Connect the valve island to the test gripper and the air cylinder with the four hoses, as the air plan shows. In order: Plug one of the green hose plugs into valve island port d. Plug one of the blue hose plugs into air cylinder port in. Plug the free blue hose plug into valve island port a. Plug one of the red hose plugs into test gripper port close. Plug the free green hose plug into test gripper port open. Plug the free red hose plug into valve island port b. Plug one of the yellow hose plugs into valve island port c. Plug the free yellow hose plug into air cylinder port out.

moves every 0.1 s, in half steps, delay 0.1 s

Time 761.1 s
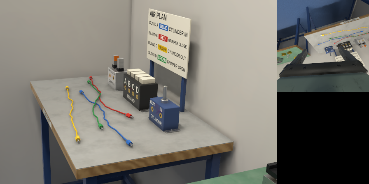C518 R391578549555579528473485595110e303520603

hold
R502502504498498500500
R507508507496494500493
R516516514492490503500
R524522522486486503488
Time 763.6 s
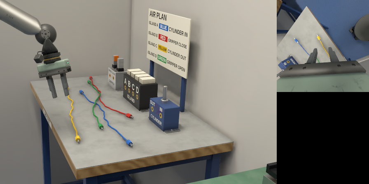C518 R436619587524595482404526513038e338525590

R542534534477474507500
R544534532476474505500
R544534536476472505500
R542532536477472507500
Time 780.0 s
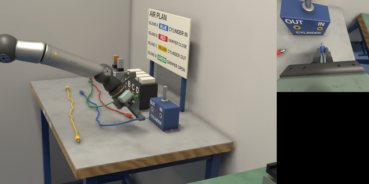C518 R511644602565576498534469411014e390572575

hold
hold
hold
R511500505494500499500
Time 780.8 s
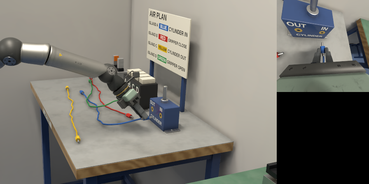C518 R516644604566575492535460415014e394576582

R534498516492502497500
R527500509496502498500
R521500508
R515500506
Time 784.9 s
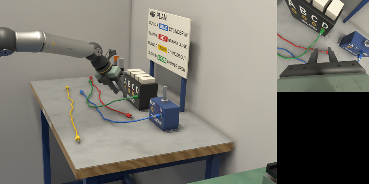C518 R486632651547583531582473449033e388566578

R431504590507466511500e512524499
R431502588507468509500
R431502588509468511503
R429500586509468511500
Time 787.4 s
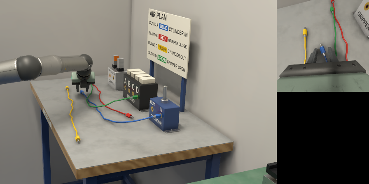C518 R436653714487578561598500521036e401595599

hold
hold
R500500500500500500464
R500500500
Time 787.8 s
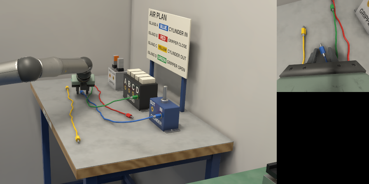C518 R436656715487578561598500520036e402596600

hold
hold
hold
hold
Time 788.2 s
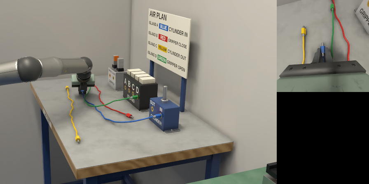C518 R436656715487578561598500521015e402596600

R500494500500504500500
R502488500500510500500e499492492
R504480500500516500500e495478490
R506474499500522500500
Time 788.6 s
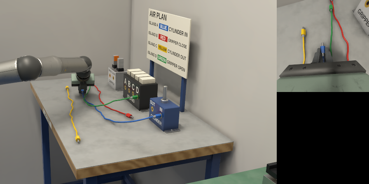C518 R436655715489578562599500517014e401595599

R512466495500528500500
R517464490500534502500
R525464485500536502500
R528466481500534500500
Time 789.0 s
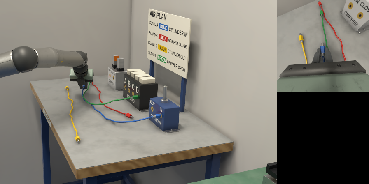C518 R439648714502578563600501496014e398584597

R532470478500534500500
R534472478500536502500
R536476478500536502500
R535484474500536500500
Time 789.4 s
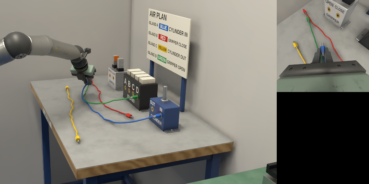C518 R446641710518577561595502469014e393571598

R537490472500536500500e475458515
R539494472500534500500
R541500471500534500500
R541502473500536500500
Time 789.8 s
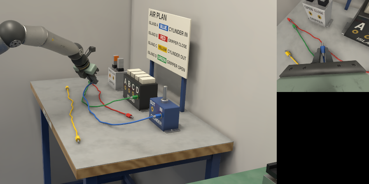C518 R453638704532577555585503447014e387562601

R542506475500536500500
R542510477500536500500
R542514479500536502500
R540516484500534500500
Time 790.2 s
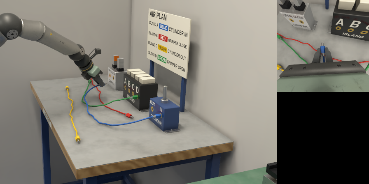C518 R463640698546577543565504424014e383557610

R537518486500530500500
R529514489500526500500
R521510490500520500500
R512506495500512500500
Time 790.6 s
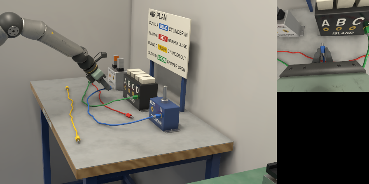C518 R471643695555578532545505411014e381558620

R506504497
hold
hold
hold
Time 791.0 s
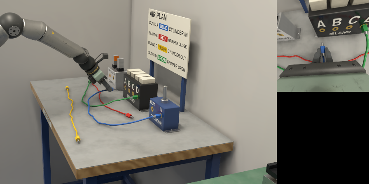C518 R473644694556578529541505409014e381559622

R511498505
R523498508
R536498512
R544496513
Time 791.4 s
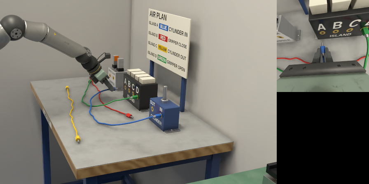C518 R477644695556578529541505409014e383561622

R540496514
R533498511
R525498511
R519500508
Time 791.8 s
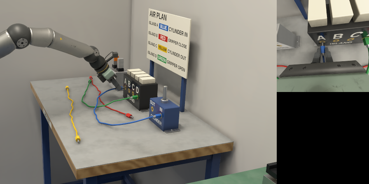C518 R485643698556578529541505409014e387569624

R515500506
R515500506
R508500503502502498500
R506500503
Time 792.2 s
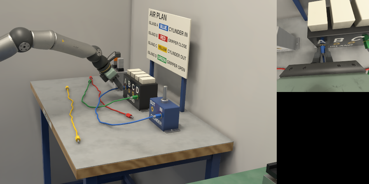C518 R487643699556578529540505409014e389573625

hold
hold
R513500505
R519500508
R523500510
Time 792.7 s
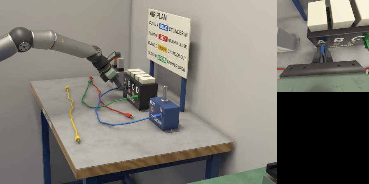C518 R487643699556578528540505408014e389573625

R525500509
R521500508
hold
hold
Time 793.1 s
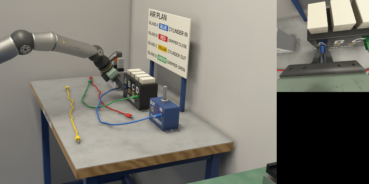C518 R488643700555579528540504408014e390576626

R508500503
R498500498e499486486
Re501492488
R498500498
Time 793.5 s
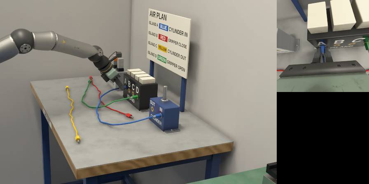C518 R488643700556578528540505408014e390574625

hold
hold
R498500498500500500516
hold
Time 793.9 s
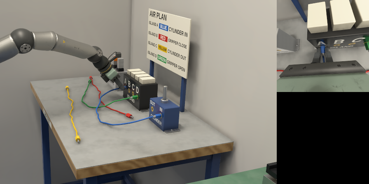C518 R488643700557577529540505408014e390574625

hold
hold
hold
hold
R496492498
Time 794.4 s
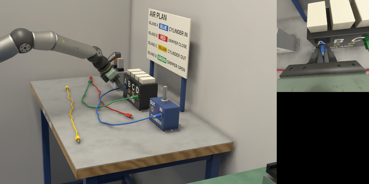C518 R488643699557577529540505408030e390574624

R489484495500498500500
R479470492500496500500
R469462493500494500500
R460456504502492498500
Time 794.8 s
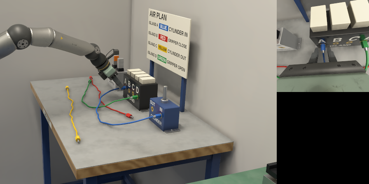C518 R485639698556577530542505409030e388569622

R456460521502490496503
R455472545502486496500
R455486567502484496504
R454496581502484496500
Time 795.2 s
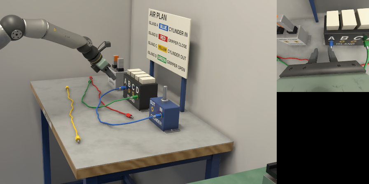C518 R476631703556575535549505413033e383561621

R453500591504484496503
R454504593504484496500
R456504593502484496503
R454504593501486494500e493522545
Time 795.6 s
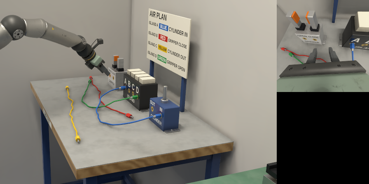C518 R464631725553572544561504421044e381562629

R454502593503486494503e493524543
R453504591504484496500e491526545
R456502593504484496500e491530549
R456506593504484496500e489536551
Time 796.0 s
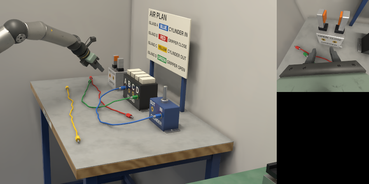C518 R455632743551570551568503427046e379567640

R453508591503484494504e487538552
R455514589503484494500
R457520585504484496500
R462524574502486496500
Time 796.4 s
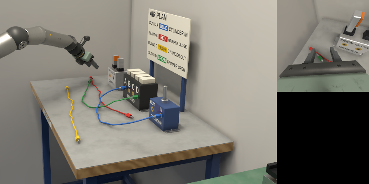C518 R444634766546566559578502437050e376576651

R468522562502490496500
R479518545502492498500
R487512528
R495504513502498498500
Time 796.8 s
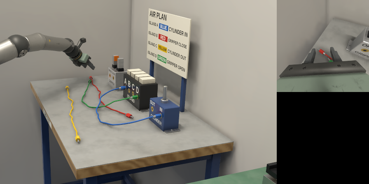C518 R438639778543565563582500443050e373587661

R496500504
hold
hold
R502512504
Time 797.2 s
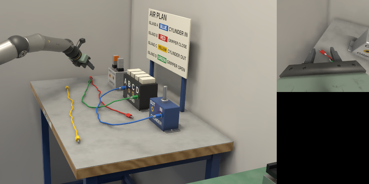C518 R437639779543564563583500444050e373588662

R505528508
R507546511500498500500
R509554513500496500500
R509554513
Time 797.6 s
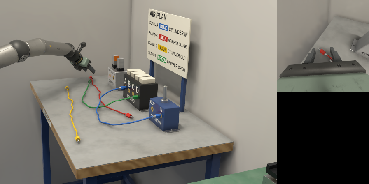C518 R439647781542564564583500445050e373593664

R505544512
R503528508
R504516504
R502508500
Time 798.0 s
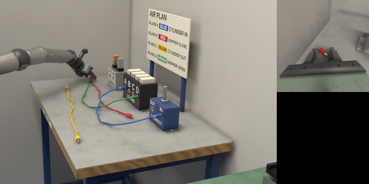C518 R440655783542564564584500445050e372604667

hold
hold
hold
R500500500500500500460
R500500500500500500460
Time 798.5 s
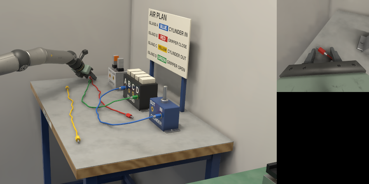C518 R440656783542564564584500445050e372604668

R500500502500500500464
hold
R498500500
hold
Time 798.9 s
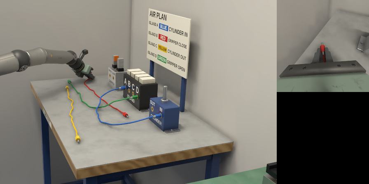C518 R440656783542564564584500445015e371605668

R500500500
hold
hold
R500492500500502500500
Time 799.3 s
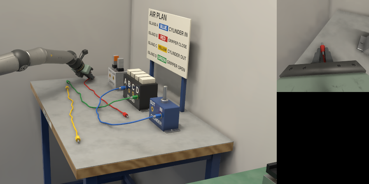C518 R440656783542564564584500445015e372604668

R502480498502506500500
R503464488504510500500
R505454473504514500500
R509446453506520499500e501404470
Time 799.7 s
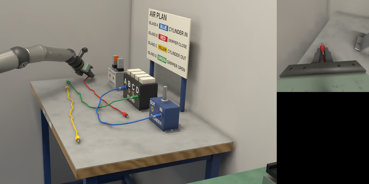C518 R440651782545563563581501442015e372599667

R511446436508524501500
R513452418508526501500
R514464408506528501500
R518478402506530499500
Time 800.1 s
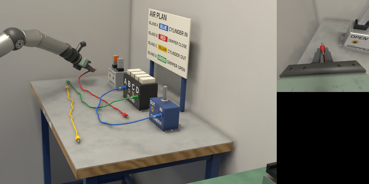C518 R442640769555559559571505429015e368576660

R520492401508530499500
R520500419508524501500e432464523
R520508442506518501500e452490525
R521516450504516500500e475498515
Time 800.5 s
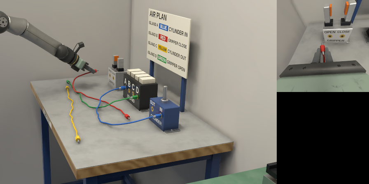C518 R447637748566556550555509417015e353561662

R519520456504516500500e511496491
R527522455506518499500
R524522465504514500500
R516518478502508500500
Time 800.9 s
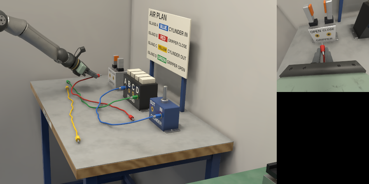C518 R452641737572555543544512411015e354560661

R509510489502504500500
R504506496
hold
hold
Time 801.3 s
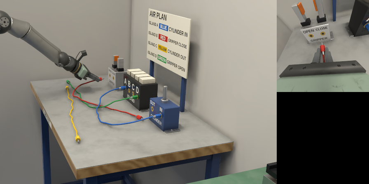C518 R454644734574554541540514409015e357561659

hold
R512498503
R525498507
R537498512500502500500
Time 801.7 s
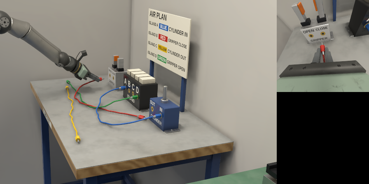C518 R455644735574554541540514409015e357562660

R544496517
R540494518
R536496512
R527498511
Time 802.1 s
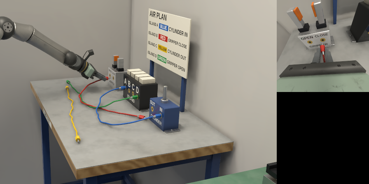C518 R464643738574554540539513409015e360568662

R521500510
R521498506
R523498508
hold
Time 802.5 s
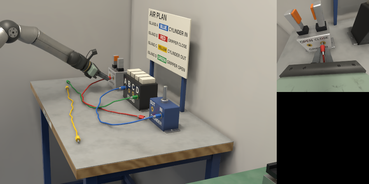C518 R467643739573555540539514409015e366571659

hold
R517500504
R508500501
R493500495502500496500
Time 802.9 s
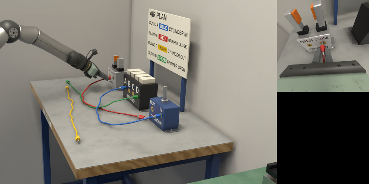C518 R467643739573555540540514409014e366571659

R479498488
R458502484e446476526
R454502483e466468502
R460504484e488468483
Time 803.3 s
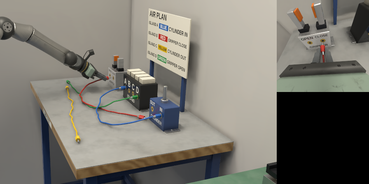C518 R462643737574554541540514409014e357567664

R468504487e498474482
R481504494
R494502499
hold
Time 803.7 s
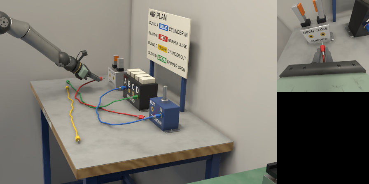C518 R455644735574554540540513409014e355562661

hold
R510498503
R523498506
R531498509
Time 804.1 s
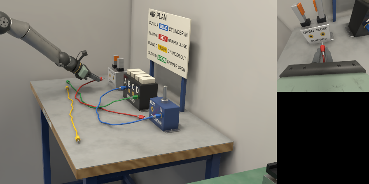C518 R455644735574554540540513409014e355563662

R536496512
R536496514e521528504
R534498515
R531498509
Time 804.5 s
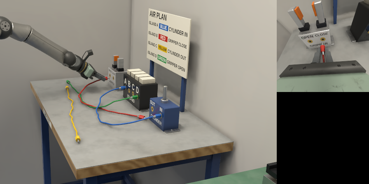C518 R463643738574554541540513409014e357569665

R523498512
R517498508
R521498508
R521498508
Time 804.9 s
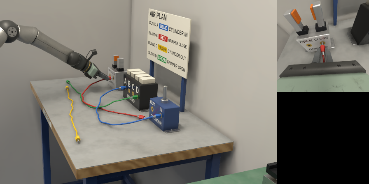C518 R467643739574555540540513409014e365571660

hold
hold
R515498506
R506498503
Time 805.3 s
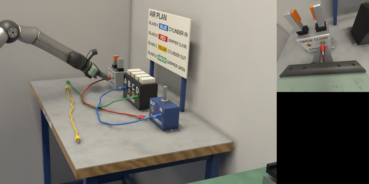C518 R467643739573555540540513409014e366571659

R492498497
R477498490
R463502488e441484534
R460504484e466472506
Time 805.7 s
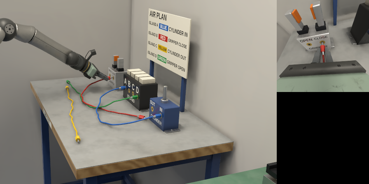C518 R465643738574554541540514409014e359569664

R462504484e497466476
R468502487e505470473
R475504493e500480484
R488502497
